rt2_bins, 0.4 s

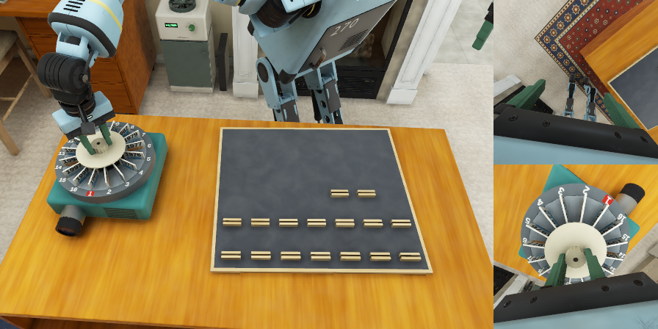R 69 -778 148, 0 0 -100, 12 -99 1, 35. L 407 145 284, 0 0 -100, 0 -100 0, 110. Base. Camera 736 -804 818, -50 34 -80, 56 83 0

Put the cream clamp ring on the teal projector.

0 128 128 129 130 128 84 185 128 128 128 128 128 128 0 128 128 128
